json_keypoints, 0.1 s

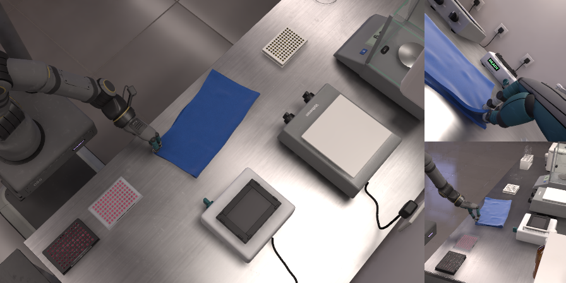R 375 245 930, 35 2 -94, 93 7 35, 0, tips 14 32 106, 23 41 105, 3 38 106. Camera 862 -77 2295, -26 30 -92, 74 67 1
{"arm": {"points": [333.6, 242.7, 1042.7, 366.1, 244.4, 926.7, 384.8, 245.8, 933.7], "thumb": [14.4, 31.6, 105.6], "index": [22.9, 41.3, 105.3], "middle": [3.3, 38.2, 105.6]}}

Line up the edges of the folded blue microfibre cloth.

{"arm": {"points": [345.3, 242.2, 1044.8, 369.2, 243.6, 926.7, 388.3, 245.2, 932.3], "thumb": [14.4, 51.0, 98.4], "index": [16.9, 30.5, 100.6], "middle": [4.0, 32.9, 102.7]}}
